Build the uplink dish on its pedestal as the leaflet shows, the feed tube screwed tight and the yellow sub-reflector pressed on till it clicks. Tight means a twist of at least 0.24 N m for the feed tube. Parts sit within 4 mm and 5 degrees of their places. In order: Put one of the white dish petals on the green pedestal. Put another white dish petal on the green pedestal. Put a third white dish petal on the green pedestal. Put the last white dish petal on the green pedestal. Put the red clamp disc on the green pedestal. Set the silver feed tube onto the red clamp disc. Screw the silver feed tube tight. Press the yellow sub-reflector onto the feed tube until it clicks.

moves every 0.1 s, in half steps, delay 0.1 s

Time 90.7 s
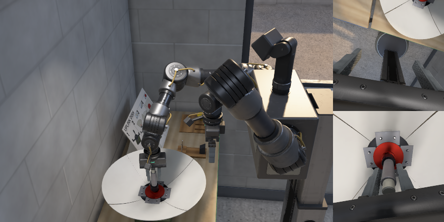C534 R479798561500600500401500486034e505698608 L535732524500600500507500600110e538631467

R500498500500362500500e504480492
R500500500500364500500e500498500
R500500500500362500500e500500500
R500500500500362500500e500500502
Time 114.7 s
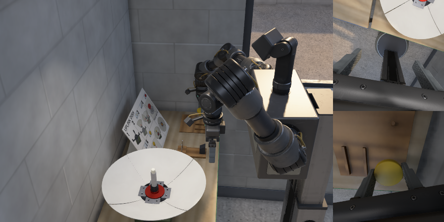C534 R545832745500600500485500599054e578721708 L535732524500600500507500600110e538630467

hold
R491490479
R481480453
R465468418
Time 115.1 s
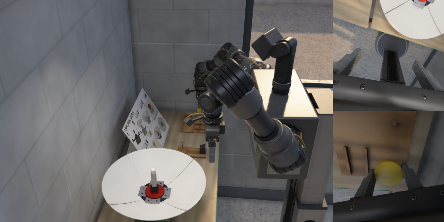C534 R545831743500600500485500599054e579721708 L535732525500600500507500600110e538630467

R458458392
R452454375500498498500
R452452369500496498500
R452454365498494498500e484482499
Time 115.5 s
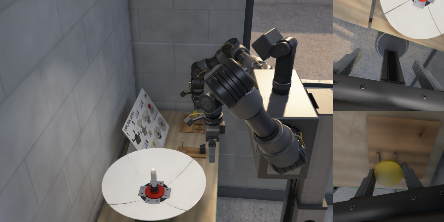C534 R537823722500600501485499599054e583716710 L535732524500600500507500600110e538630467

R450454361498494500500e470482496
R450452361498494500500
R452450363500494498500
R452452365498494498500
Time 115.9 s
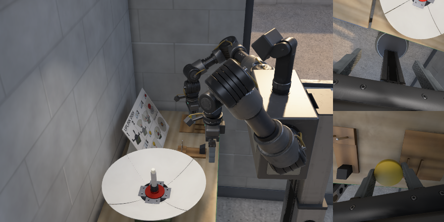C534 R527814697500600501481499598054e579713709 L535732524500600500507500600110e538630467

R450456365498494498500
R450458363498494498500
R448456363500494498500e391486454
R448456361500492498500e387476445
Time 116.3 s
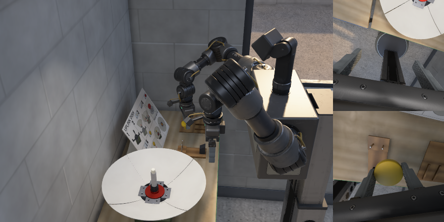C534 R518806671501600500477500597054e564711705 L535732524500600500507500600110e538630467

R448456359500492498500e380462431 Le500500498
R452456359500492498500e381460421
R452456361500494500500e384448405
R454458365500494500500e396448402
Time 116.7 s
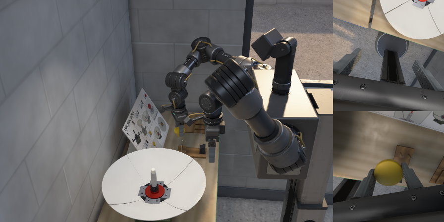C534 R508797645501600501472500596054e541706692 L535732524500600500507500600110e538630467

R454456365498494500500e405456391
R452456361498494500500e415460389
R452460361e423454378
R452462363500496500500e432456374
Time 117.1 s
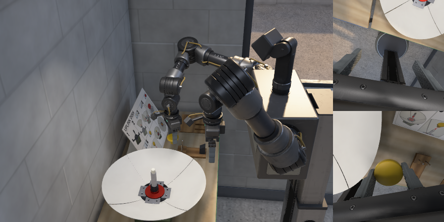C534 R499790619501600500469500595054e523697672 L535732524500600500507500600110e538630467

R452462363500494500500e442466371
R450460361e452474371
R450460363e460480366
R450462363e470482366
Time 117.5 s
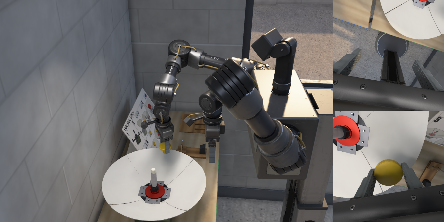C534 R490782593502600501466500594054e511690647 L535732524500600500507500600110e538630467

R452468369e480484369
R457476382
R462484402
R474496429
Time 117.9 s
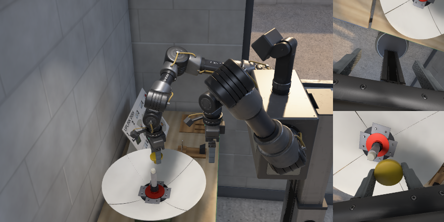C534 R481777569502600501466500594054e506687622 L535732524500600500507500600110e538630467

R483504457
R493506480
hold
hold
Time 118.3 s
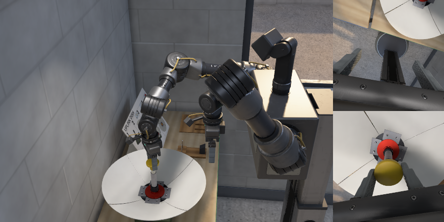C534 R478777561501600501466500594054e506688611 L535732524500600500507500600110e538630467

hold
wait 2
R500502500
R500506500
R500512500
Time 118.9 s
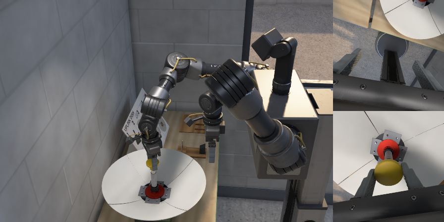C534 R478777561501600501466500594054e506688611 L535732524500600500507500600110e538630467

R500514500
R500514500
hold
R500504500
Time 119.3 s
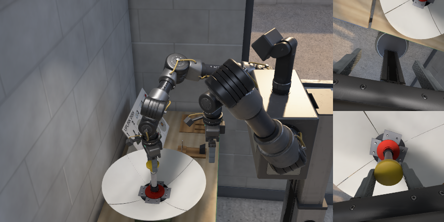C534 R478779561501600501466500594054e506690610 L535732524500600500507500600110e538630467

hold
hold
R500508498
R500516498
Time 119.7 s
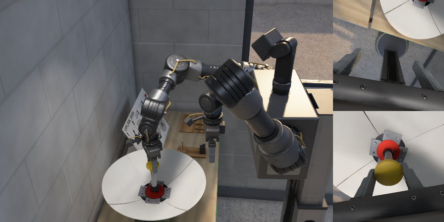C534 R478780561501600501466500594054e506690610 L535732524500600500507500600110e538630467

R500522498
R500520498
R500518498
R500520500
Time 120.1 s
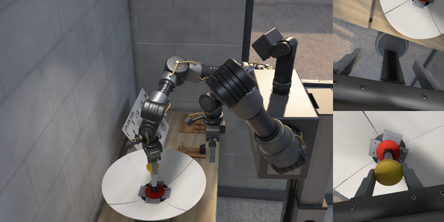C534 R478783561501600501466499594054e505692610 L535731524500600500507500600110e538630467

R500520498
hold
hold
R498512498
R498506498
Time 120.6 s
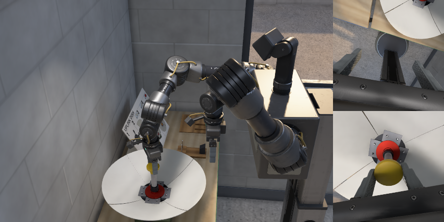C534 R478783561500600501466499594054e505692610 L536732524500600500507500600110e538630467

R498502498
R498498498
R498496498
hold
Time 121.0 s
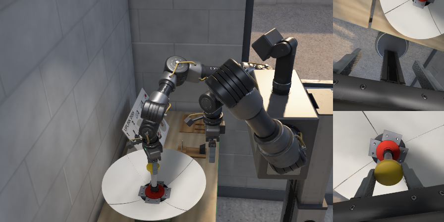C534 R478783561501600501466499594054e505692610 L535732524500600500507500600110e538631467

hold
R498496498498498498518
hold
hold
hold
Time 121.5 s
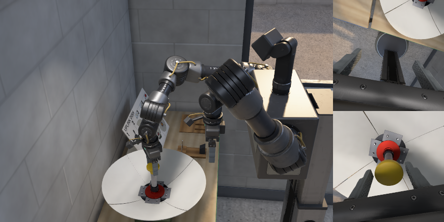C534 R478782560501600501466500594072e505692610 L535732524500600500507500600110e538630467

R502490500
R502474500
R506454506500498500500
R513440515500494500500e511444521
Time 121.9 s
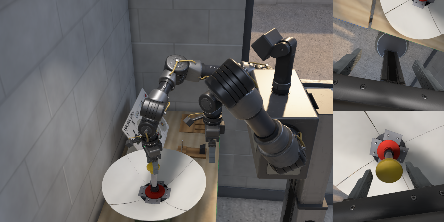C534 R478779560502600500466500594072e506691610 L535732524500600500507500600110e538630467

R530442534500486500500e516428541
R551452557500480500500e518434567
R566470572500478500500e517454587
R571482580500480500500
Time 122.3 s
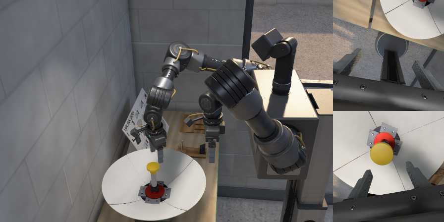C534 R485769568501600501457500590072e508680617 L535732524500600500507500600110e538630467

R564492572500484500500
R558496563500490498500
R545498547500494498500
R532498534
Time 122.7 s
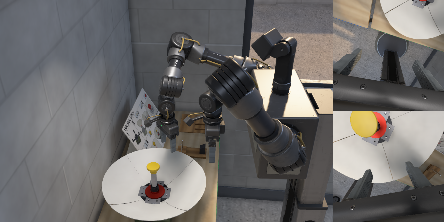C534 R496767581501600500449500586072e511676634 L535732525500600500507500600110e538630467

R519498519
R511500509
hold
hold
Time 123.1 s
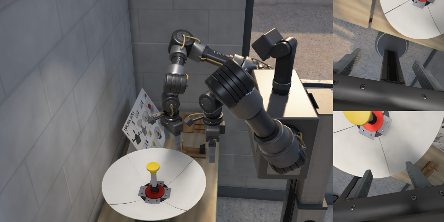C534 R500767584501600500448500585072e513675639 L535732524500600500507500600110e538630467

hold
hold
hold
hold
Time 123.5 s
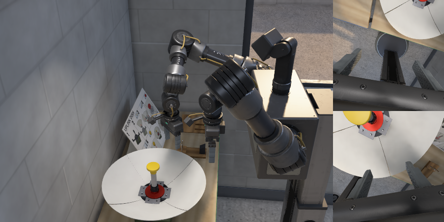C534 R500767584501600500448500585072e513675639 L535732524500600500507500600110e538630467

hold
hold
hold
hold
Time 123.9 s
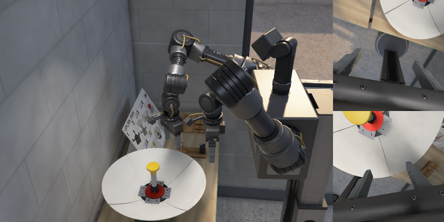C534 R500767584501600500448500585072e513675639 L535732524500600500507500600110e538630467

done
